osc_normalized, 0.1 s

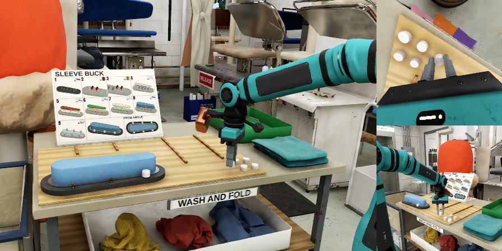R 509 -100 46, 0 0 -100, -23 97 0, 23. Base. Camera -37 863 490, 58 -76 -29, -79 -61 4

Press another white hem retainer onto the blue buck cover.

[0.100, 0.089, 0.104, -0.001, 0.000, -0.100, 0.72, 0.000, 0.000, 0.000]
